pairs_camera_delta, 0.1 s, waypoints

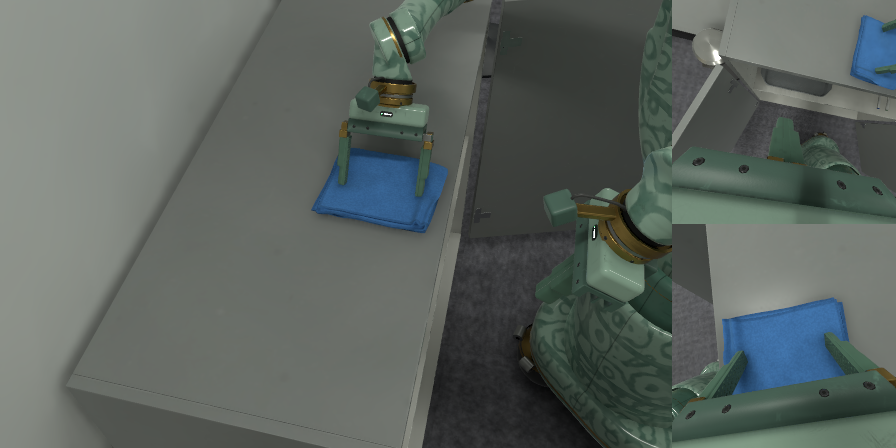R 69 -64 1020, -9 94 31, -97 -16 20, 108. L 235 73 739, -36 51 78, 27 -75 61, 0. Camera 1613, -6 -65 -76

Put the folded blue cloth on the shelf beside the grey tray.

R: position x=+0 y=+5 z=+6 rotation rx=+0.3 ry=-0.5 rz=-0.1 | L: position x=+0 y=+0 z=+1
